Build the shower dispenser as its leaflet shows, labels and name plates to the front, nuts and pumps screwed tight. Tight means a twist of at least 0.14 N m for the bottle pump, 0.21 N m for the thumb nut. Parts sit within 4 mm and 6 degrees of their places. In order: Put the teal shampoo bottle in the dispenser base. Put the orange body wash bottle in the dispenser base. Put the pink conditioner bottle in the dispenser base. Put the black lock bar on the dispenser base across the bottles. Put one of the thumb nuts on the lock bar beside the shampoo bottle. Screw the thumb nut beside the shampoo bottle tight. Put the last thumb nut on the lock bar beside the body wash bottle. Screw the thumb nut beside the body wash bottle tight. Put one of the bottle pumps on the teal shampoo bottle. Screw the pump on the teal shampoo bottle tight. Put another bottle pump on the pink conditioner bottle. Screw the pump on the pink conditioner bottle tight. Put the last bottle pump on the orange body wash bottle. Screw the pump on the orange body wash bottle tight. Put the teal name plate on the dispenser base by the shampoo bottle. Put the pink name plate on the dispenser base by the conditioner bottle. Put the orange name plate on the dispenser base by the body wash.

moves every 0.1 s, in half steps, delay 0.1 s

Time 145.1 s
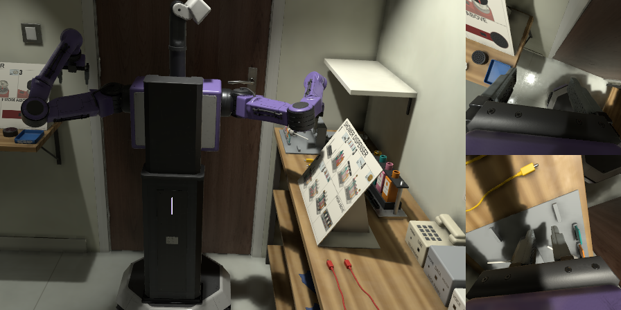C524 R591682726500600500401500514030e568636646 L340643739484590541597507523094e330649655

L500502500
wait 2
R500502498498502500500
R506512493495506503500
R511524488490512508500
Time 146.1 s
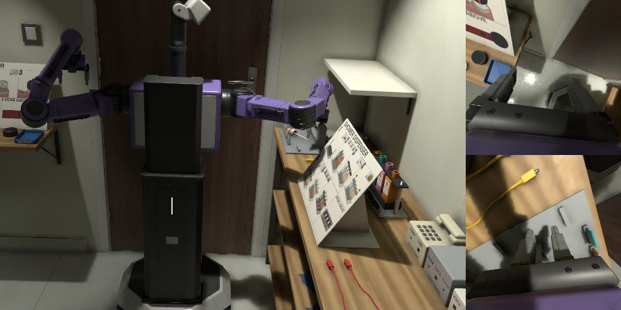C524 R596689723491599494405494531030e569635648 L340644739484590541597507523094e330649655

R581520483513586516500e500506500
R588506495515588514500e508508508
R601496515517578513500e519512521
R610488536522564510500e532516537
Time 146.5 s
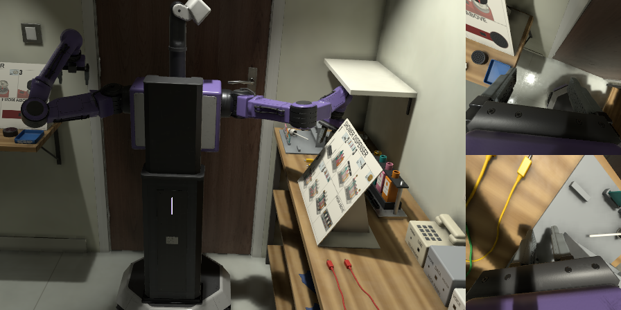C524 R610693721482598507431482570030e570636649 L339644739485590541597506523094e330649656

R613486558528546511500e545524557
R607482573532532512500e549530568
R591480581535528515500
R575480585537528518500
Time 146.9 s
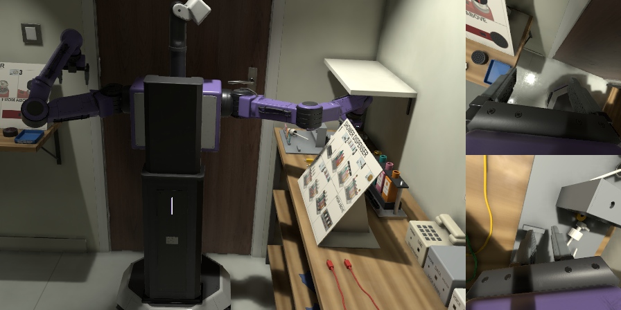C524 R628690730478594526453466582030e576639657 L340644739484590541597507523094e330649655

R563480592536532513500
R558482597535536507500
R553492592533538498500
R548502578534538494500
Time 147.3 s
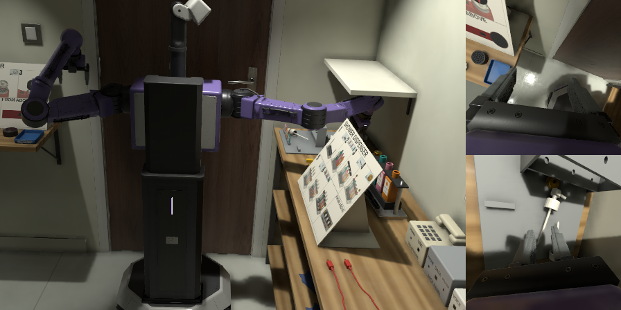C524 R638688744478585548472448580030e582642668 L340644739484590541597507523094e330649656

R542514556532536496500
R532522535531532500500
R524526519526526502500
R516522510521520505500
